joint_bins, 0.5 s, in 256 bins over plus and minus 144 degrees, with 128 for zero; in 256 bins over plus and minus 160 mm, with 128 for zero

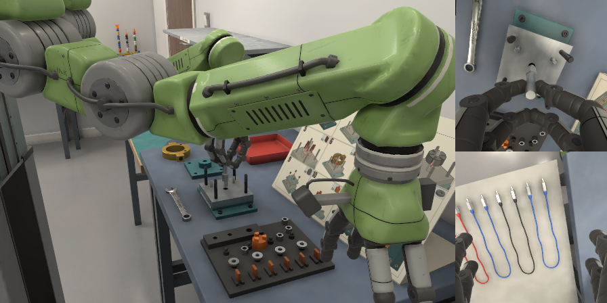R joints 35 6 60 42 129 137 4, 482 -476 170, 1 0 -100, 0 100 0, 126, tips 18 -74 147, 18 74 147, -18 74 147, -18 -74 147. L joints -24 -16 37 95 126 145 -3, 402 35 113, 4 -9 -100, 88 48 -1, 5, tips 18 10 146, 18 -11 146, -18 -5 145, -18 5 145. Torso joints 844. Base. Camera 283 -794 481, 13 92 -38, 99 -14 -1

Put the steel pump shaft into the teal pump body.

128 128 128 128 128 128 128 255 128 128 128 128 128 128 128 128 128 128 128 128 128 129 127 128 129 127 129 0 128 128 128 128 128 128 128 128 128 128 128 128 128 128 128 128
